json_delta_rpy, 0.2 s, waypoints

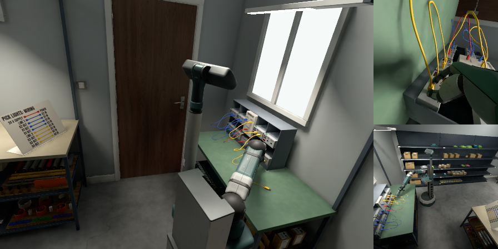R 751 418 77, 84 -13 -53, 14 99 -3, 1, tips 18 36 124, 23 61 126, 6 45 62. Base. Camera -440 -445 918, 45 79 -41, 89 -45 10

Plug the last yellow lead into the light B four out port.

{"arm": {"position": {"x": 2.6, "y": 1.5, "z": -0.5}, "rotation": {"roll": 0.0, "pitch": 0.1, "yaw": 0.1}, "grip": 0.00, "thumb": {"thumb_x": 3.2, "thumb_y": 37.6, "thumb_z": -20.5}, "index": {"index_x": 0.2, "index_y": -36.5, "index_z": -21.0}, "middle": {"middle_x": 0.0, "middle_y": 0.1, "middle_z": 0.4}}}
